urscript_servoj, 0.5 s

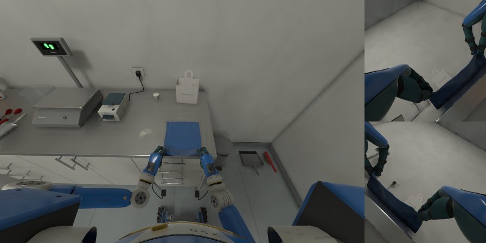R joints -31 9 -25 114 19 15 -22, 435 -90 961, 84 19 -50, 49 11 87, 0, tips 16 39 127, 22 51 126, 4 48 126. L joints 24 52 -89 116 -79 -75 117, 440 99 962, 84 -23 -50, -48 13 -87, 0, tips 16 -40 125, 23 -52 126, 5 -47 126. Torso joints 742. Base. Head 0 48. Camera 131 1 1531, 67 0 -74, 0 -100 0
servoj([-0.5342, 0.1553, -0.4434, 1.9975, 0.3366, 0.2542, -0.3907]) # right
rq_move(255) # right
set_thumb([0.016, 0.039, 0.127]) # right
set_index([0.022, 0.051, 0.126]) # right
set_middle([0.004, 0.048, 0.126]) # right
servoj([0.4172, 0.9011, -1.5482, 2.0305, -1.3762, -1.3094, 2.0447]) # left
rq_move(255) # left
set_thumb([0.016, -0.040, 0.125]) # left
set_index([0.023, -0.052, 0.126]) # left
set_middle([0.005, -0.047, 0.126]) # left
set_torso([0.742])
set_base([0.000, 0.000, 0.0000])
set_head([-0.0008, 0.8369])

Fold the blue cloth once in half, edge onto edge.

servoj([-0.5342, 0.1555, -0.4439, 1.9968, 0.3364, 0.2555, -0.3905]) # right
set_thumb([0.016, 0.055, 0.122]) # right
set_index([0.021, 0.043, 0.124]) # right
set_middle([0.004, 0.043, 0.124]) # right
servoj([0.4145, 0.8989, -1.5495, 2.0303, -1.3792, -1.3117, 2.0432]) # left
set_thumb([0.017, -0.060, 0.118]) # left
set_index([0.020, -0.040, 0.121]) # left
set_middle([0.005, -0.042, 0.123]) # left
